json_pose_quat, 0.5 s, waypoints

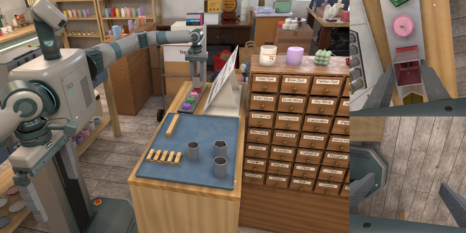R 306 -470 239, 0 0 -100, 0 -100 0, 128. L 528 634 99, 0 0 -100, -99 14 0, 46. Camera 703 -872 715, -18 85 -50, 98 18 -6
{"right": {"position": [0.306, -0.470, 0.239], "rotation": [0.001, 1.000, 0.000, -0.001], "gripper": 0.128}, "left": {"position": [0.528, 0.634, 0.099], "rotation": [0.001, -0.658, 0.753, 0.000], "gripper": 0.046}}

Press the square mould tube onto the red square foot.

{"right": {"position": [0.305, -0.470, 0.239], "rotation": [0.001, 1.000, 0.001, -0.001]}, "left": {"position": [0.527, 0.634, 0.092], "rotation": [0.000, -0.654, 0.756, 0.000], "gripper": 0.036}}
